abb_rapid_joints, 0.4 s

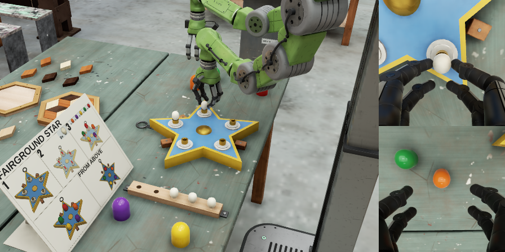R joints 22 17 40 48 132 131 21, 559 -388 176, 0 0 -100, 0 100 0, 82, tips 18 -49 147, 18 49 147, -18 49 147, -18 -49 147. L joints -45 23 14 60 140 118 -12, 437 -157 89, 0 0 -100, 96 -29 0, 24, tips 19 20 147, 18 -20 147, -18 -18 147, -18 15 147. Torso joints 828. Base. Camera 29 1187 941, 28 -77 -57, -94 -34 0
T_ROB_R: MoveAbsJ [21.6,16.6,39.9,47.6,132.3,131.1,20.7], vmax, fine, tool0;
T_ROB_R: g_MoveTo 81.6;
T_ROB_R: Set_thumb [18.4,-49.0,146.6];
T_ROB_R: Set_index [18.4,48.6,146.8];
T_ROB_R: Set_middle [-18.4,48.6,146.8];
T_ROB_R: Set_ring [-18.4,-48.7,146.8];
T_ROB_L: MoveAbsJ [-44.8,22.7,13.6,59.8,140.1,118.5,-12.0], vmax, fine, tool0;
T_ROB_L: g_MoveTo 23.6;
T_ROB_L: Set_thumb [18.7,19.7,147.1];
T_ROB_L: Set_index [18.4,-20.0,147.3];
T_ROB_L: Set_middle [-18.4,-17.6,146.9];
T_ROB_L: Set_ring [-18.4,14.8,146.8];
Set_torso [827.8];
Set_base [0.0,0.0,0.0];

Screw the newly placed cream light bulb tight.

T_ROB_R: g_MoveTo 81.9;
T_ROB_R: Set_thumb [18.4,-49.2,146.6];
T_ROB_R: Set_index [18.4,49.0,146.8];
T_ROB_R: Set_middle [-18.4,49.0,146.8];
T_ROB_R: Set_ring [-18.4,-49.0,146.8];
T_ROB_L: MoveAbsJ [-44.8,22.1,14.1,60.1,140.2,118.4,-15.3], vmax, fine, tool0;
T_ROB_L: g_MoveTo 22.3;
T_ROB_L: Set_thumb [19.1,19.4,146.8];
T_ROB_L: Set_index [18.4,-19.0,146.9];
T_ROB_L: Set_middle [-18.4,-10.4,147.0];
T_ROB_L: Set_ring [-18.4,7.1,146.8];
Set_base [-0.2,0.0,0.0];
